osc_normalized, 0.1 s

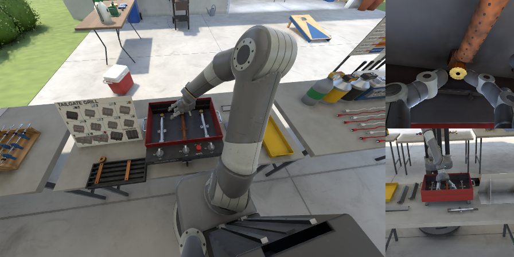R 627 39 100, 42 10 -90, -8 99 7, 23, tips 0 -15 171, 30 95 176, 0 31 178, -30 94 177. Base. Head -15 55. Camera 10 139 774, 55 -15 -82, -26 -97 0

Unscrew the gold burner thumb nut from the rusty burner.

[-0.008, -0.001, 0.000, 0.000, 0.000, 0.000, 0.73, 0.000, 0.000, 0.000, 0.000, 0.000, 0.000, 0.000, -0.010, -0.002, 0.000, 0.000, 0.000, 0.000, 0.000, 0.000, 0.000, 0.000]
